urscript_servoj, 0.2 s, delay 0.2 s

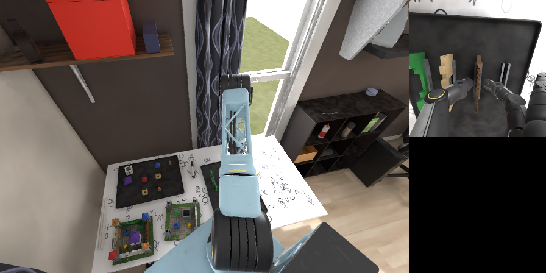R joints 41 71 -9 101 44 12 26, 456 -446 57, 0 0 -100, -40 -92 0, 19, tips 0 -22 176, 30 123 159, 0 20 178, -30 125 157. Torso joints 724. Base. Camera 4 153 1167, 55 -43 -72, -62 -79 0
servoj([0.7144, 1.2343, -0.1536, 1.7637, 0.7644, 0.2064, 0.4580])
rq_move(223)
set_thumb([0.000, -0.022, 0.176])
set_index([0.030, 0.123, 0.159])
set_middle([0.000, 0.020, 0.178])
set_ring([-0.030, 0.125, 0.157])
set_torso([0.724])
set_base([0.000, 0.000, 0.0000])

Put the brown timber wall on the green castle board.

servoj([0.7177, 1.2402, -0.1501, 1.7594, 0.7648, 0.2022, 0.4564])
rq_move(230)
set_thumb([0.000, -0.019, 0.175])
set_index([0.030, 0.124, 0.157])
set_middle([0.000, 0.016, 0.177])
